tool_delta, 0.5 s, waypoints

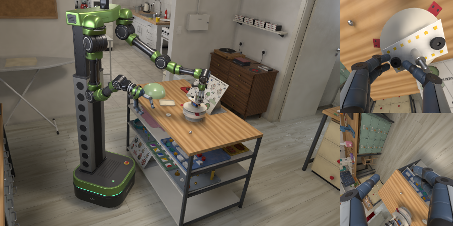R -76 768 1480, 56 78 -29, -75 62 22, 72, tips 0 -45 145, 12 44 147, -12 44 147. L 321 904 1985, 0 100 -7, -4 7 100, 26, tips 0 22 145, 12 -21 146, -12 -21 146. Base. Camera 1093, 4 47 88, 100 -9 0

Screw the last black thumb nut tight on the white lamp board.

R500500500500500500501t500500500i500500500m500500500 L500500500500500502485t500490498i500510498m500510499 B500500500
